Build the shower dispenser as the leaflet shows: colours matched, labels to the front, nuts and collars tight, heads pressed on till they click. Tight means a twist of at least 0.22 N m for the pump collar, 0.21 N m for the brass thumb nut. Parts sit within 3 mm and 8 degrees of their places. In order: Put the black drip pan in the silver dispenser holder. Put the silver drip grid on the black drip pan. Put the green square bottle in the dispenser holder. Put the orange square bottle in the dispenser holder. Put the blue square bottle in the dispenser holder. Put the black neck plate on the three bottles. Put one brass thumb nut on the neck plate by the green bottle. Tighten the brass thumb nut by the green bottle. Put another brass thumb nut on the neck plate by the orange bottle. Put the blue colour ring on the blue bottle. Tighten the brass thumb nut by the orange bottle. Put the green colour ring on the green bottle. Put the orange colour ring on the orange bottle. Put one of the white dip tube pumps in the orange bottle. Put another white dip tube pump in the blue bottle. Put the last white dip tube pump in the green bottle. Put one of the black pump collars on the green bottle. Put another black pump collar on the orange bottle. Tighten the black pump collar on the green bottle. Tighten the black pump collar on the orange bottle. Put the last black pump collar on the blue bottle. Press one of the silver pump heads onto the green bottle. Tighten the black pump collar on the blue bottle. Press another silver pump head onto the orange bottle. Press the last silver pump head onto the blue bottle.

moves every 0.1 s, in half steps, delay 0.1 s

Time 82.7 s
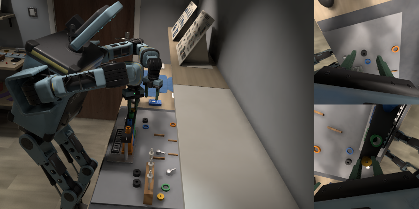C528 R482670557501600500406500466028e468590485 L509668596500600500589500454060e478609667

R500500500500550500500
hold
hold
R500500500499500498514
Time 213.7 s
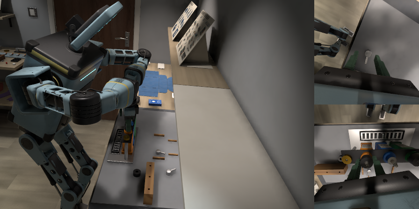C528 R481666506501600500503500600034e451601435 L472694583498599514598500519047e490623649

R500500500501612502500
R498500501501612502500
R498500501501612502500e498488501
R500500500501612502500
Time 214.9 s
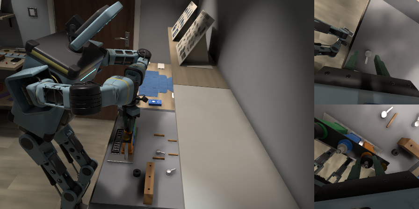C528 R481667506501600500552499415034e450593437 L472694583498599514598500519047e490623649

R498500501501612502500
R498500501504612502500e497488502
R498500501504612502500
R501500502503612501500
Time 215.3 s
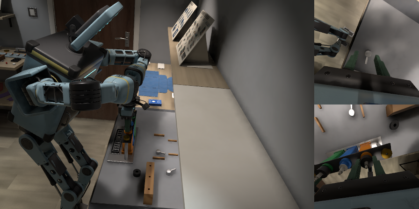C528 R481667506501600500470500405034e450590438 L472694583498599514598500519047e490623649

R501500502501612502500e497480507
R501500502501612502500
R501500502500612500500
R498500501502612499500
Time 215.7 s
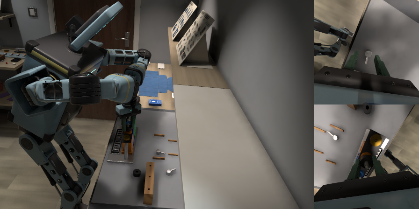C528 R481667506500600500408500460034e450586440 L472694583498599514598500519047e490623649

R498498501502586499500
R501498502500542500500
R501498502
hold
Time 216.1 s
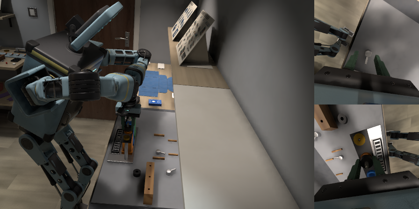C528 R481667506501600500400501510034e449585440 L472694583498599514598500519047e490623649

hold
R501498502500498500514
R501498502500498500512
hold
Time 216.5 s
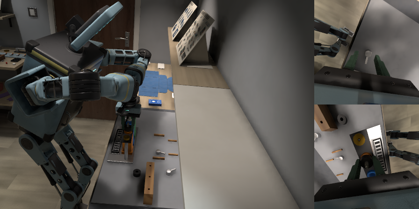C528 R481667506501600500400501509047e449585440 L472694583498599514598500519047e490623649

hold
R499502498500474500500e499500498
R499502498500428500500
R500500500500398500500
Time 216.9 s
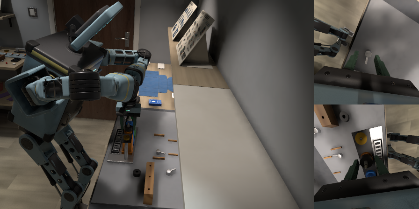C528 R481667506501600500401501483046e449585440 L472694583498599514598500519047e490623649

R500500500500390500500e502516492
R500500500499388498500
R500500500499388498500
R500500500500388500500e501514494
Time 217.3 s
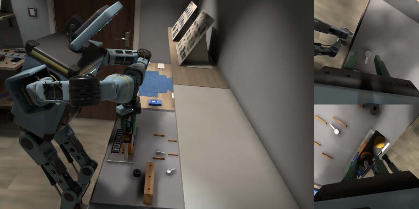C528 R481667506501600500447500415046e450590438 L472694583498599514598500519047e490623649

R500500500500388500500 Le502494496
R500500500499388498500
R500500500501388497500
R499502498500388500500
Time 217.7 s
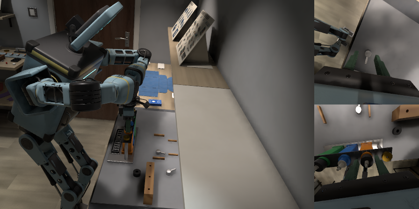C528 R481667506501600500530500404046e450593437 L472694583498599514598500519047e490622649

R500500500500388500500e501508497
R500500500500388500500
R500500500499386498500
R500500500499388498500
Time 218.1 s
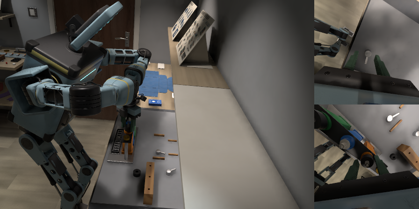C528 R481667506501600500592499460046e450596436 L472694583498599514598500519047e490622649

R500500500500388500500e502510499
R500500500500388500500
R500500500500388500500
R500500500500388500500e500508496
